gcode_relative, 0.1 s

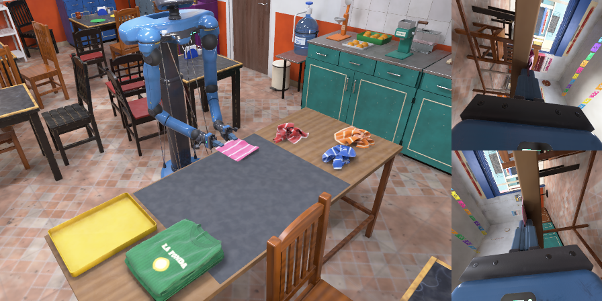R 497 -47 803, 98 17 0, 0 0 -100, 2. L 497 67 803, 98 -17 0, 0 0 100, 2. Base. Camera 1924 -1153 1981, -65 52 -56, 64 77 -3

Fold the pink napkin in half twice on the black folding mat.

T1 G91 G1 X-0.2 Y-0.4 Z2.8 A0.0 B1.9 C0.0 S0.0
T2 G91 G1 X0.0 Y0.7 Z2.8 A0.0 B2.0 C0.0 S0.3
